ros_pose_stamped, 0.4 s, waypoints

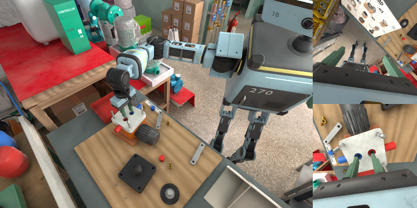R 345 -646 167, 0 1 -100, 93 -36 0, 36. L 431 -20 479, 0 0 -100, 0 -100 0, 110. Base. Camera 782 -348 772, -64 -22 -74, -28 96 -3
right_pose: {position: {x: 0.3450, y: -0.6461, z: 0.1670}, orientation: {x: -0.825, y: -0.565, z: -0.004, w: 0.004}}
right_gripper: {position: 0.0355}
left_pose: {position: {x: 0.4315, y: -0.0204, z: 0.4791}, orientation: {x: 1.000, y: 0.001, z: 0.000, w: 0.001}}
left_gripper: {position: 0.1100}
base: {forward: 0.0000, left: 0.0000, turn_left: 0.000}

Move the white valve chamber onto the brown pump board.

right_pose: {position: {x: 0.3445, y: -0.6457, z: 0.1382}, orientation: {x: -0.807, y: -0.590, z: -0.004, w: 0.004}}
left_pose: {position: {x: 0.4316, y: -0.0203, z: 0.4792}, orientation: {x: 1.000, y: 0.001, z: 0.000, w: 0.001}}
base: {forward: 0.0001, left: -0.0001, turn_left: 0.000}
